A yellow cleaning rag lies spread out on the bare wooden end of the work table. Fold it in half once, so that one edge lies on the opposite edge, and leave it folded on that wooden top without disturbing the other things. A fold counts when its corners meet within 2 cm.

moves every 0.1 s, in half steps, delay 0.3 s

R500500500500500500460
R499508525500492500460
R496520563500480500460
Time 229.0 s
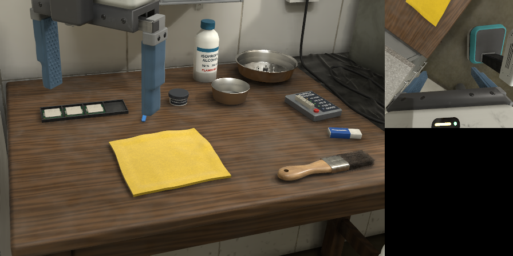C529 R479556365499600500589501455110e555456330

R494534597500470500460
R494544613500464500460
R495552619500460500460
R494562623500458500468
R494572623500458500500
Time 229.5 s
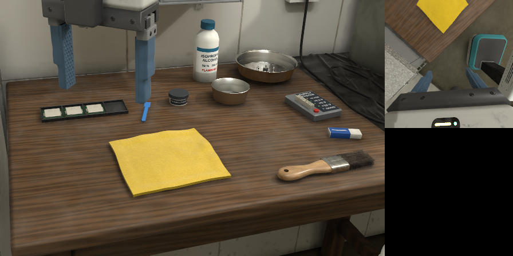C529 R478562383500600500596500473074e549461340

R493582618500456500500
R494592605502456501500
R495600588502460501500
R497596566502464501500
R498588546502470501500
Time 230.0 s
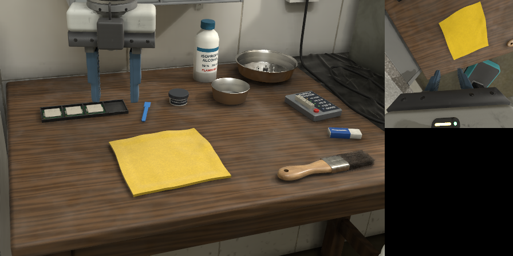C529 R476582414500600499599500513042e539480361

R499566525502478501500
R498538511502488501500
R500514504
R502502501500498500500
R500500500
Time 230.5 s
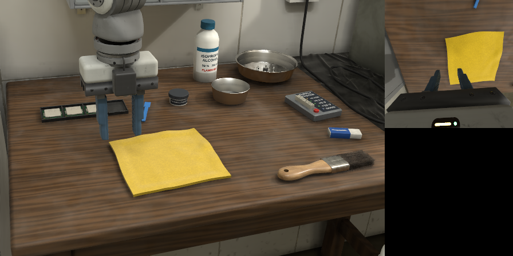C529 R476602425500600500593500536042e534495370

hold
hold
R502514501
R503536499
R503548499
R502546501
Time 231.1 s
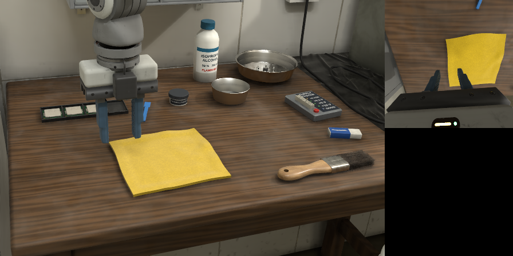C529 R476602425500600500593500537042e534495371

R502536501
R500526500
R501520498
R500518500
R500512500
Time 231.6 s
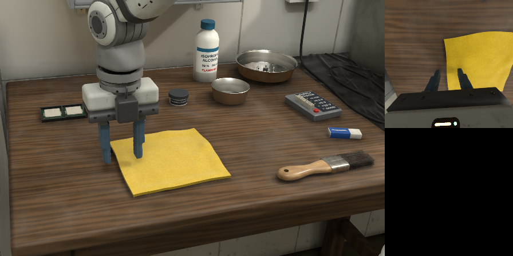C529 R476613426500600500593500537042e532501373

hold
hold
R500506500500500500460
R500506500500500500460
R500506500499500502460
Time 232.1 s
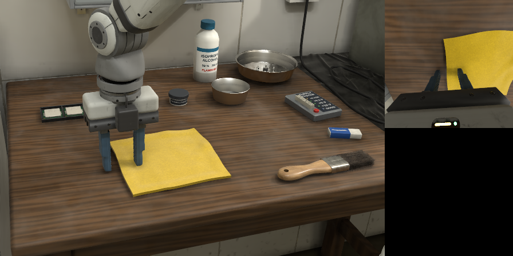C529 R476616425500600500593500537042e531503373

R500506500499500502460
hold
hold
hold
hold
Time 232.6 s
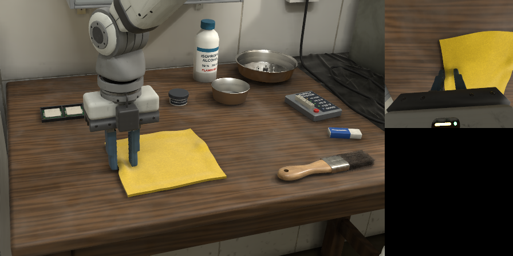C529 R477616426500600500593500537019e531502373

hold
hold
R503486499499500502500
R508466502497502505500
R517458506494502513500
R525462509492500521500
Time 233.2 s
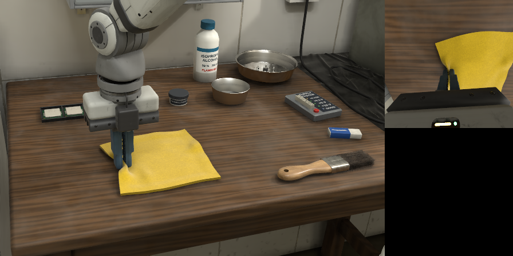C529 R477615426500600500593500537004e532502373

R530468512490500524500
R537474516490500524500
R543484517490500524500
R546492517490500524500
R546496517491500525500
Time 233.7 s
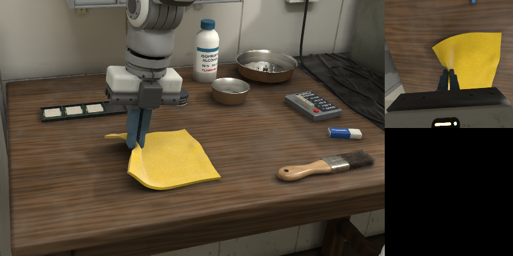C529 R482606428485599494592517535004e540493375

R546502517491500525500
R543510517490500524500
R539514517490500524500
R534518514490500524500
R527520510491500523500
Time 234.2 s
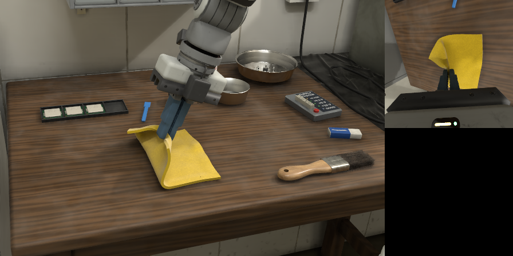C529 R496605433461591485585542533004e554489382

R517520506494500517500
R510518504
R506512501
R503508502499500502500
hold
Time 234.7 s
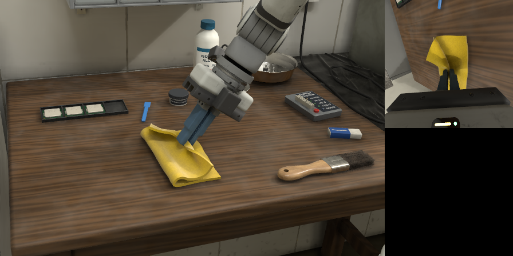C529 R502610435447582480577557530004e561494389

hold
hold
R506502501
R512504503500500500512
hold
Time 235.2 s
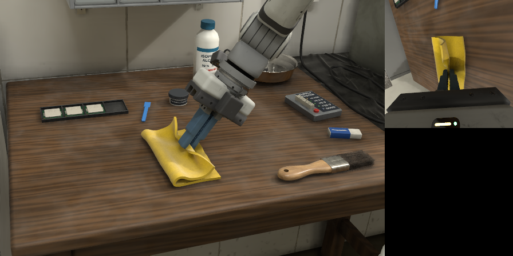C529 R502612436446582479576557530004e561495390

hold
R500500500
R502500501
R513498506502500497500
R527496510502500492500
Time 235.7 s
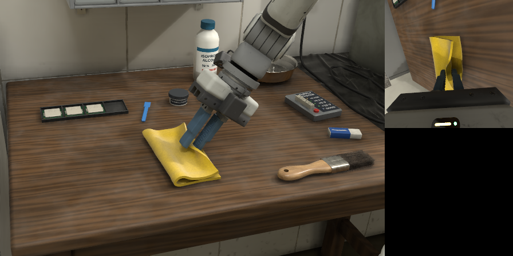C529 R504612436447582479576557530016e562496390

R538492514507500485500
R544486516508500479534
R540466511509500475500
R537448501511500471540
R528428489514500466540
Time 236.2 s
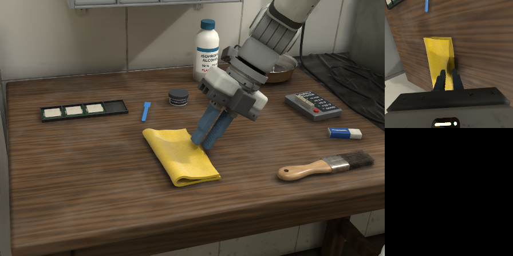C529 R512610439455588483582548532018e564492389

R519414477515500464540
R510412464512500465540
R507422458511500467540
R505442461510500473540
R503462469508500479538
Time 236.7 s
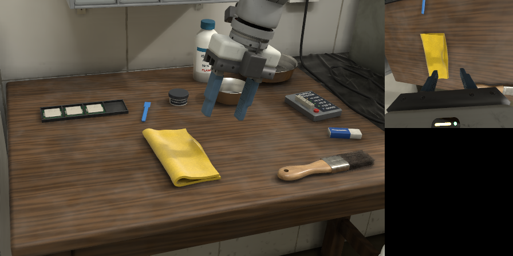C529 R518592435482598493591520535063e563476375

R503480480504500486500
R501492491
R499498497499498497500
hold
R498500499500500500500
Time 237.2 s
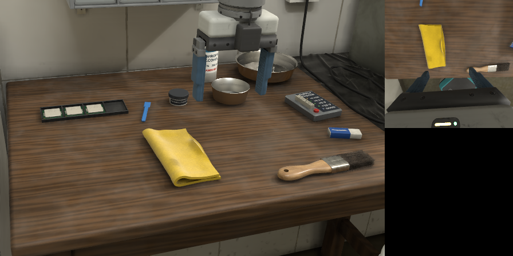C529 R519582429498600499593502536104e562469366

hold
hold
hold
hold
hold
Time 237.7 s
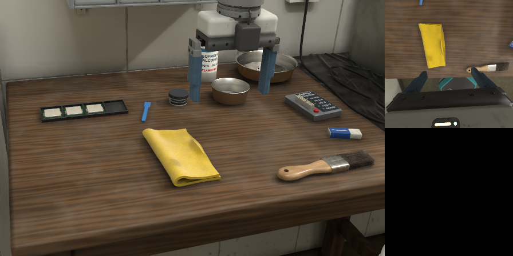C529 R519582428498600499593502536110e561469365

hold
hold
hold
hold
hold
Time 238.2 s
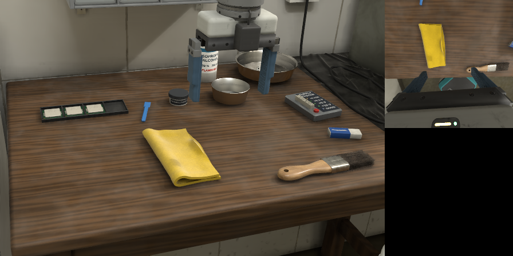C529 R519582428498600499593502536110e561469365

hold
hold
hold
hold
hold
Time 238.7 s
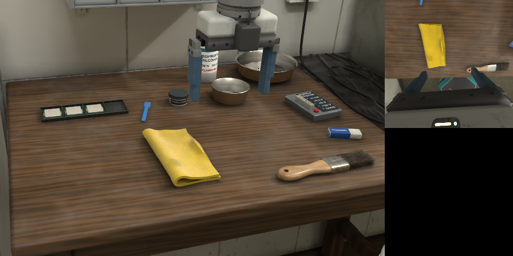C529 R519582428498600499593502536110e561469365

done
